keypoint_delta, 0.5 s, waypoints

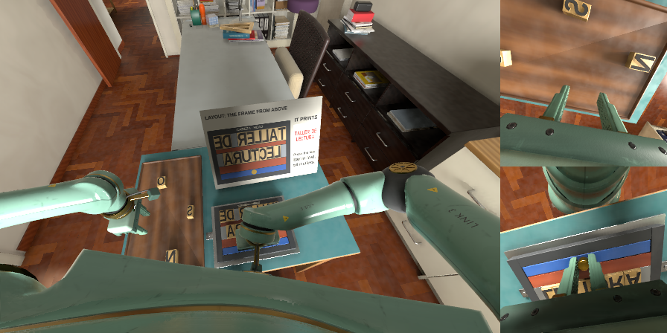R 19 615 124, 0 100 0, -99 0 -16, 17. L -325 565 179, 0 100 0, 17 0 -99, 47. Base. Camera 654, 0 82 57, 100 0 0

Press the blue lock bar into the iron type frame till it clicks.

R500496501483501498516501503 L500500500 B500500500
